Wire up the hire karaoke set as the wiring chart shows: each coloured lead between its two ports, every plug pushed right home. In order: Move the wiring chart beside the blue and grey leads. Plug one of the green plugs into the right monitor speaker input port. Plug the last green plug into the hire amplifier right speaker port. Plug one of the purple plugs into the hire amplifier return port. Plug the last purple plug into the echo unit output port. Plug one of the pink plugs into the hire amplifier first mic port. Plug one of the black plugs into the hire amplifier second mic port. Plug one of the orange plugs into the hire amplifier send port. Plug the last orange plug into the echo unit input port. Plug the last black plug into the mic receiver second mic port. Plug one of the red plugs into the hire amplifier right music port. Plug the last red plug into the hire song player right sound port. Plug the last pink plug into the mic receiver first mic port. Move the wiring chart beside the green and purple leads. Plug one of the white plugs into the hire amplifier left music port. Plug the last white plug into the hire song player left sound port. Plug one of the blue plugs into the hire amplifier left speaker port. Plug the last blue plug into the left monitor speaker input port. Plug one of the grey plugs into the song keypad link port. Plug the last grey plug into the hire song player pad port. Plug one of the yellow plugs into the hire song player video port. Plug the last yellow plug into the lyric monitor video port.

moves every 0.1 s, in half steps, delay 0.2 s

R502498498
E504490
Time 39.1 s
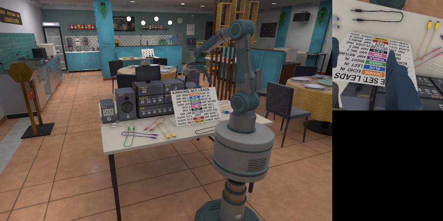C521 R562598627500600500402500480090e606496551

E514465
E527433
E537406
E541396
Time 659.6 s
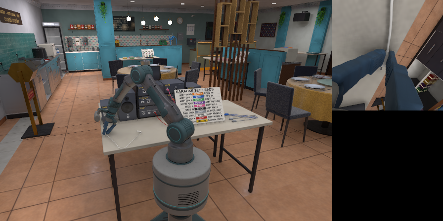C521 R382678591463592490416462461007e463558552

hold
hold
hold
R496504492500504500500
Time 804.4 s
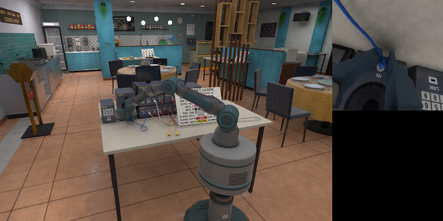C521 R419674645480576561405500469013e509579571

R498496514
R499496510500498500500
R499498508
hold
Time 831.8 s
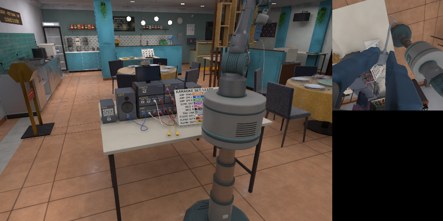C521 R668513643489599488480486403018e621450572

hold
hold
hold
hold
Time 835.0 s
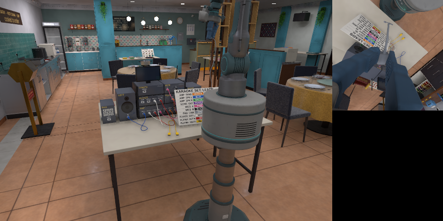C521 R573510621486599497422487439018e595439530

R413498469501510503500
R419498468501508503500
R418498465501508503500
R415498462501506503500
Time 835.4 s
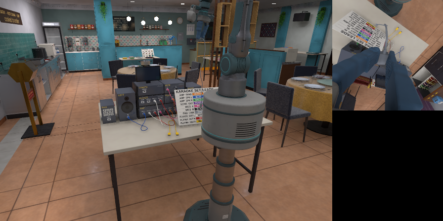C521 R554510615486599499416487447018e596439528

R417496460501506503500
R419494460501508503500
R417494460500508504500
R415496459498506504500
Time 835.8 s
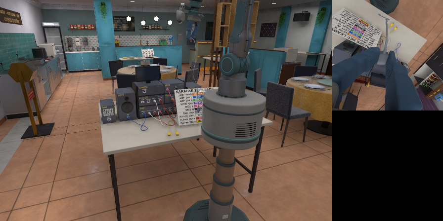C521 R536509608485599501413488452018e598439528

R416496461499506502500
R415496464501506503500
R417498464501506503500
R419500462499506502500
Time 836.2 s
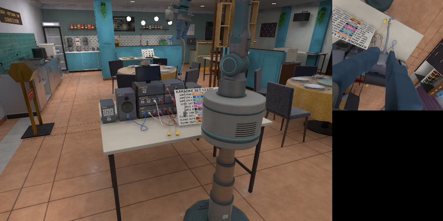C521 R519509600485599502411487456018e596439532

R421502455499508502500
R425502447500506504500
R433502437500506504500
R440500428500506504500
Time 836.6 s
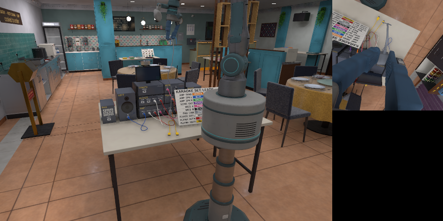C521 R501510591485599503409487461018e590439536

R443502430501506504500
R441502433500506506500
R441502436501504504500
R445500436501504504500
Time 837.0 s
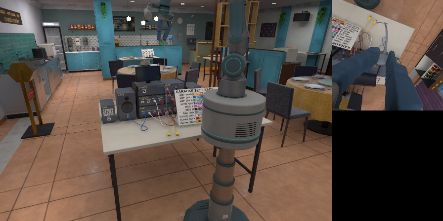C521 R488511577483598505407485465018e587439537

R456498440501504504500
R467498444501504504500
R476500447
R479504448503500503500
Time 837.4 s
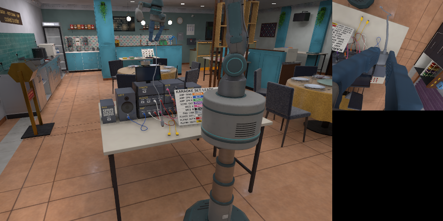C521 R477511564481598507406484469018e582440537

R482506452503500503500
R485506456504502501500
R487502463504502501500
R488500468
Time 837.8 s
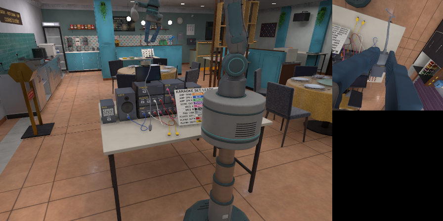C521 R472513554479597509406483469018e579440536

R492498475
R498498485499500502500
R500498492
R502498494
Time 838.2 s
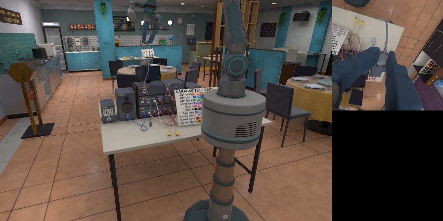C521 R469513548479597511406483469018e577440535

hold
hold
hold
hold
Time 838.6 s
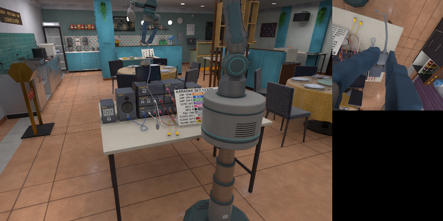C521 R469513548478597511406482469018e577440535

hold
hold
R509498498
hold
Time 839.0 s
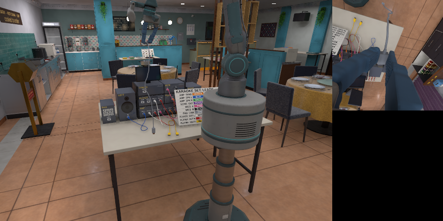C521 R469513548478597511406482469018e577440535

hold
hold
hold
hold
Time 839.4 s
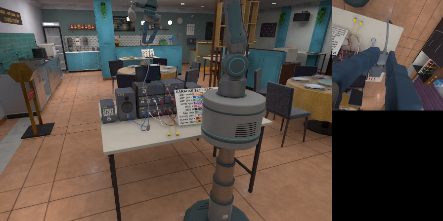C521 R470513548478597511406482469018e578440534

B500504500
B499514500
B499528500
B498541500
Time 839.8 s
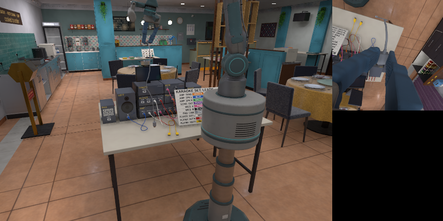C521 R469513548478597511406482469018e577440534

B498551500
B498557500
B498560500
B497558500
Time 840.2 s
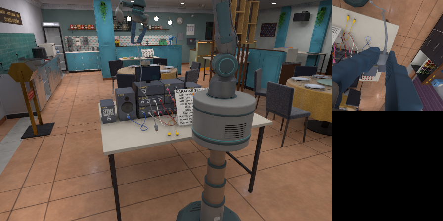C521 R451513544478597511406482469018e562440531

B497552500
R509494498502500501500 B498543500
R511494499 B499531501
B499516501
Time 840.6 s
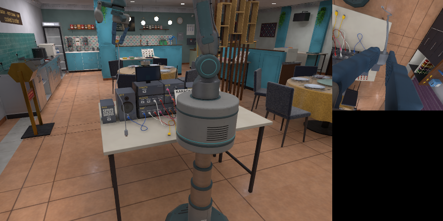C521 R428514538479597511406483469018e539440526

hold
hold
hold
hold
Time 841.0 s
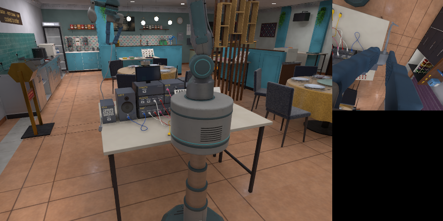C521 R423513537478597511406483469018e532440523

hold
hold
hold
hold
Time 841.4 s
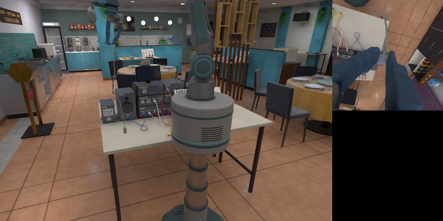C521 R422514537479597511406483469018e531440523

hold
hold
hold
hold
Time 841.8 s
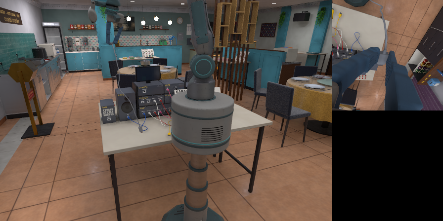C521 R423513537478597511406483469018e531440524

hold
hold
hold
hold
